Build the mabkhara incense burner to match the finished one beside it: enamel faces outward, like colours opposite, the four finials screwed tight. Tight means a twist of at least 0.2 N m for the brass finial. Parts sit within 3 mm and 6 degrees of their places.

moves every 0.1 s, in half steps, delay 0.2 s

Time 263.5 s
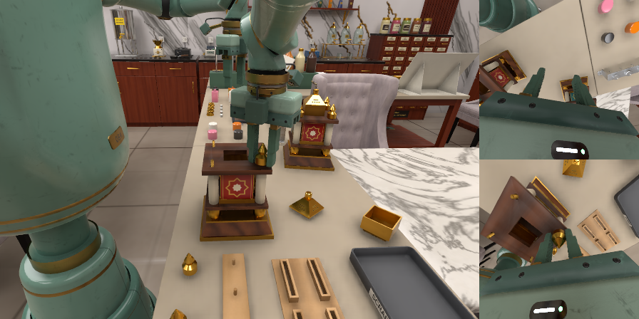C526 R512555359500600500580500441025e503480290 L497536442500600499552501585054e441483488

R497498501500572500500
R496498502500572500500
R497498501500574500500
R497498501500574500500
R497498501500572500500
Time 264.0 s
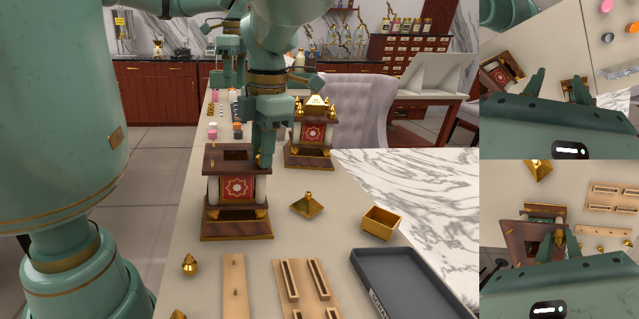C526 R512555359500600500523500403025e502485289 L497536442500600499552501585054e441483488

R497498501500570500500
R499498502500572500500
R499498502500572500500
R499498502500572500500
R497498501500572500500
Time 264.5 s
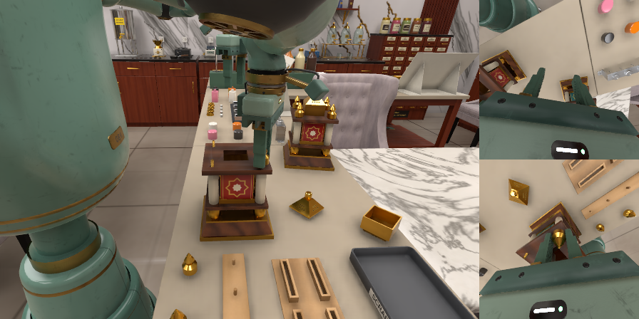C526 R511555359500600500455500411025e501490288 L497536442500600499552501585054e441483488

R497498501500572500500
R497498501500572500500
R497498501500572500500
R497498501500572500500
R497498501500572500500
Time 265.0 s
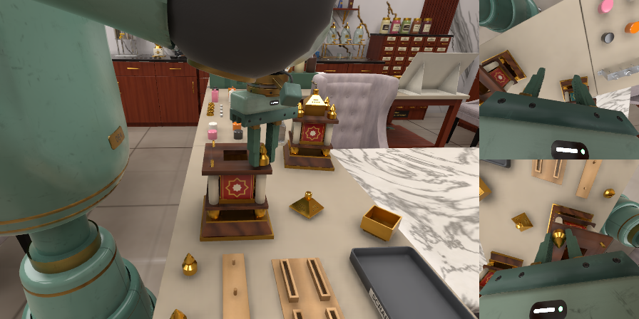C526 R511555359500600500408500460025e500495288 L497536442500600499552501585054e441483488

R497498501502572501500
R497498501502572501500
R497498501500572500500
R497498501500566500500
R497498501500538500500
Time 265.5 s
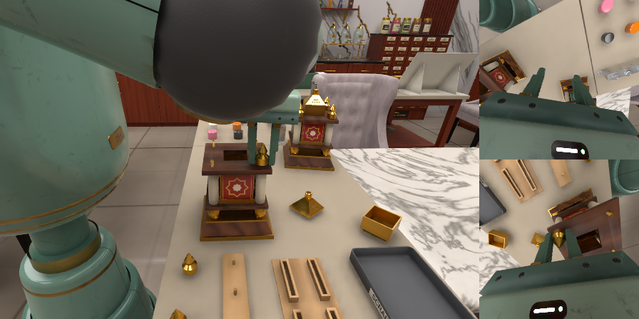C526 R511555359500600500404500529025e498501288 L497536442500600499552501585054e441483488

hold
hold
R498498499500500500514
hold
hold
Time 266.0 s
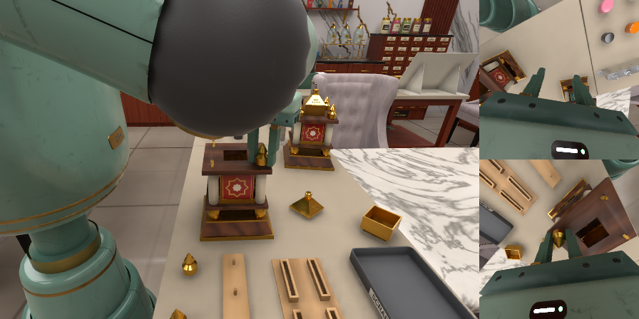C526 R511555359500600500410500544030e498502288 L497536442500600499552501585054e441483488

R500500500
hold
hold
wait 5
R498500499500494500500
R498500499500472500500
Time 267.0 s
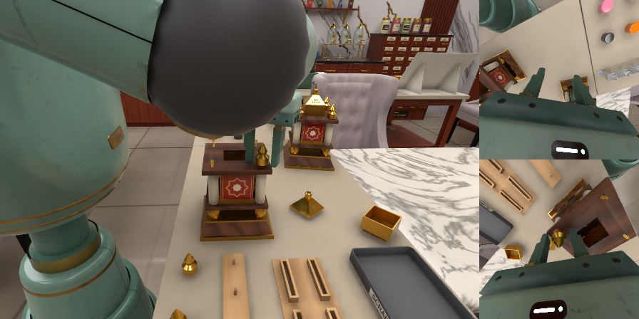C526 R511555359500600500410500544039e498502288 L497536442500600499552501585054e441483488

R498498499500450500500
R500498500500442500500
R500498500500440500500
R500498500500440500500
R501500498500440500500
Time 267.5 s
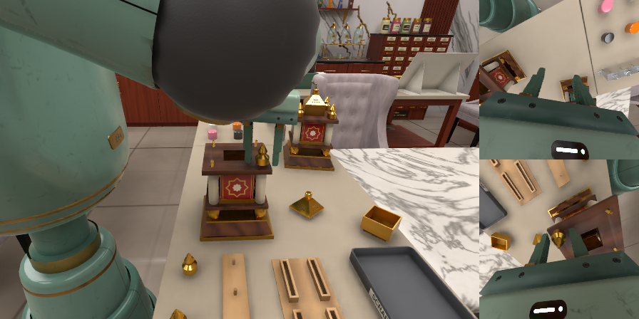C526 R511556359500600500400500508039e499499288 L497536442500600499552501585054e441483488

R501498498502440501500
R500498500502440501500
R498500499501440498500
R498500499501442498500
R498498499500442500500
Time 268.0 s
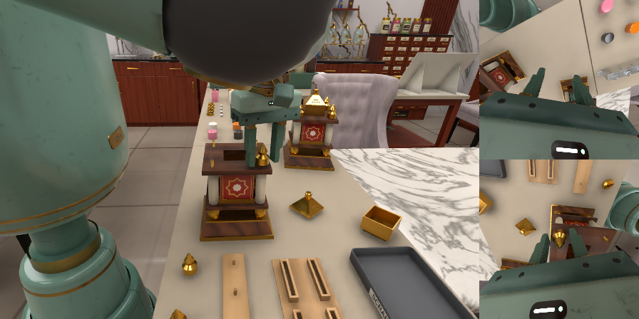C526 R512556359500600500413500451039e500494288 L497536442500600499552501585054e441483488

R500498500500440500500
R498500499500440500500
R498498499500442500500
R500498500500440500500
R500498500500440500500
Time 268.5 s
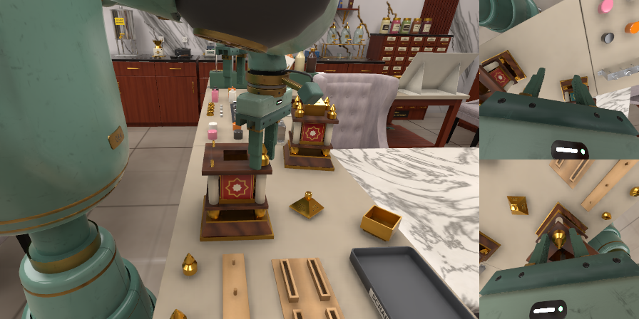C526 R512556359500600500454500411039e501489288 L497536442500600499552501585054e441483488

R498500499500442500500
R499500502500440500500
R499498502500440500500
R500498500502440501500
R499500497502440501500
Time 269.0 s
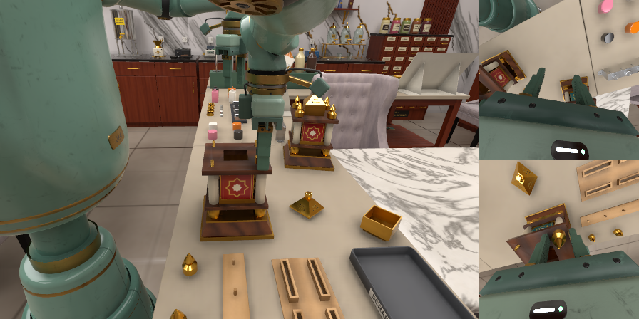C526 R512556359500600500510500401039e502485289 L497536442500600499552501585054e441483488

R498500499500440500500
R498498499500442500500
R500498500500442500500
R500500500500440500500
R500498500500440500500
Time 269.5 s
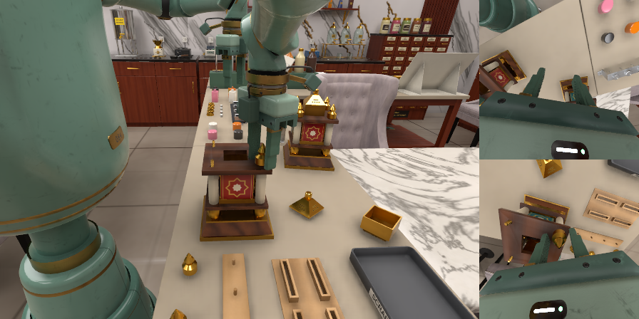C526 R512555359499600500563501422039e503481290 L497536442500600499552501585054e441483488

R500498500500446500500
R498500499500468500500
hold
hold
hold
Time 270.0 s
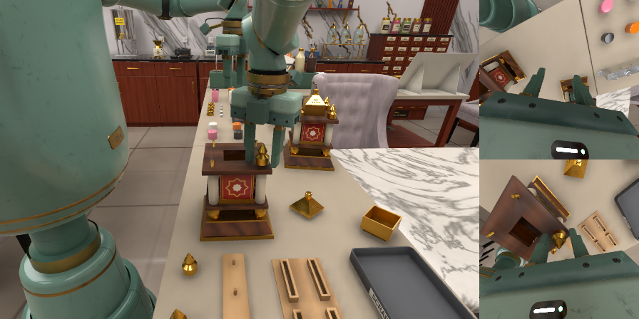C526 R512556359499600500590501456039e503478291 L497536442500600499552501585054e441483488

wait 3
R499498502500500500497
R499498502500500500497
R500500500500500500497
R498500499500500500497
R498500499500500500497
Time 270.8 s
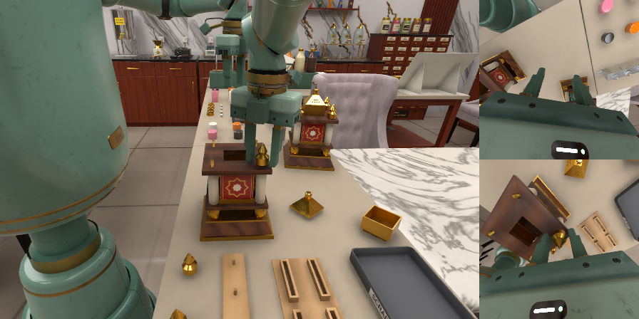C526 R512555359499600500589501455035e503478291 L497536442500600499552501585054e441483488

R500498500500500500497
R500498500500500500497
R500498500500500500497
R498500499500500500497
R498500499500500500497
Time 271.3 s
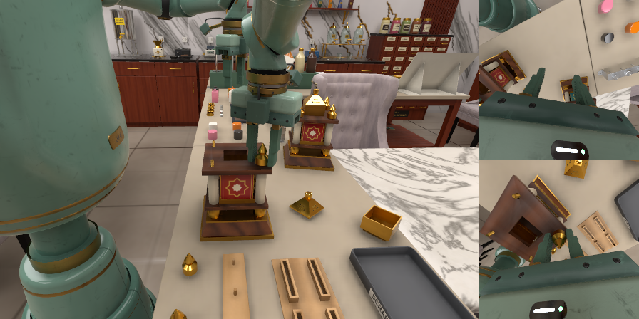C526 R512555359499600500590501455027e503478291 L497536442500600499552501585054e441483488

R498500499500500500497
hold
R498500499500500500497
R498500499500500500497
R498500499500500500497
R498500499500500500497
R498500499500500500497
R500500500500500500497
R500498500500500500497
R500498500500500500497
R500498500500500500497
R500498500500500500497
R498498499500500500497
R498498499500500500497
R500498500500500500497
R500498500500500500497
R500498500500498500497
R500498500500498500497
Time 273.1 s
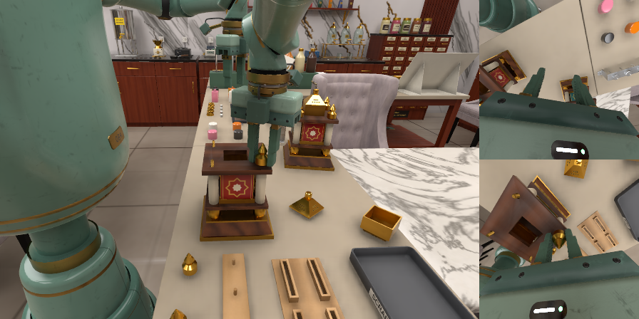C526 R512555359499600500589501455025e503478291 L497536442500600499552501585054e441483488

R500498500500500500497
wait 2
R500498500500508500500
R500500500500536500500
R500500500500564500500
R500500500501576498500
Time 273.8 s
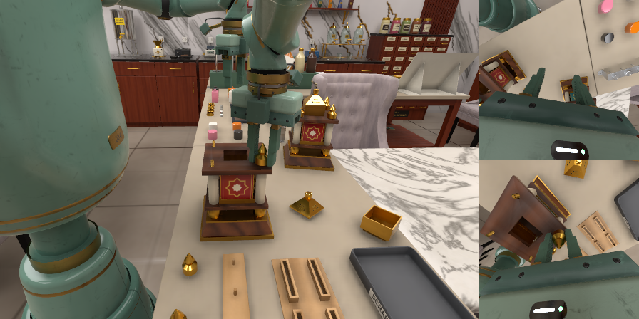C526 R512555359499600500587501450025e503479291 L497536442500600499552501585054e441483488

R500500500501578498500
R498500499500576500500
R498500499500578500500
R498500499500578500497
R498500499500578500497
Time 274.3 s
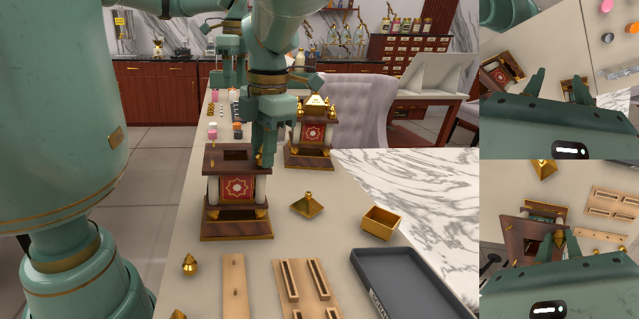C526 R512555359500600500532500405025e502483289 L497536442500600499552501585054e441483488

R498500499500576500497
R498500499500576500497
R498500499500576500497
R498500499500578500497
R498498499500578500497
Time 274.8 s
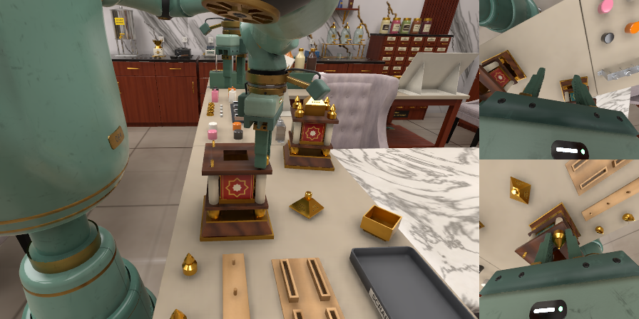C526 R512555359500600500459500409025e502489288 L497536442500600499552501586054e441483488

R498498499502578501497
R498498499502576501500
R498500499500578500497
R498500499500578500497
R497500501500576500497
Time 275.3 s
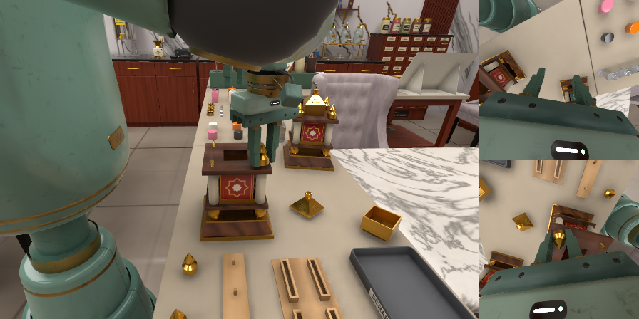C526 R512555359500600500408500462025e500494287 L497536442500600499552501585054e441483488

R500498500500576500497
R500498500500576500497
R500498500500570500497
R500498500500542500500
R500498500500514500497
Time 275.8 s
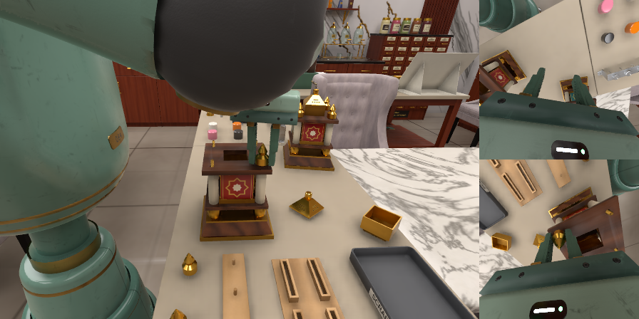C526 R511555359500600499406501533025e498500288 L497536442500600499552501585054e441483488

R500498500500500500497
R500498500500498500497
R500500500500500500515
hold
hold
